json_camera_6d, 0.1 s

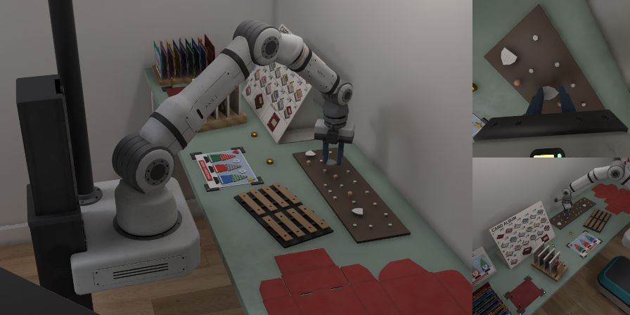R 288 7 2025, 1 87 49, 96 13 -24, 30. Base. Camera 1035, 0 -87 -48
{"arm": {"position": [0.288, 0.007, 2.025], "rotation": [0.274, -0.476, 0.836, 0.962, 0.129, -0.242], "gripper": 0.030}, "base": [0.000, 0.000, 0.000]}

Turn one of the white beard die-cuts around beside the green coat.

{"arm": {"position": [0.235, 0.000, 2.036], "rotation": [0.614, -0.392, 0.685, 0.789, 0.294, -0.540], "gripper": 0.028}, "base": [0.000, 0.000, 0.000]}
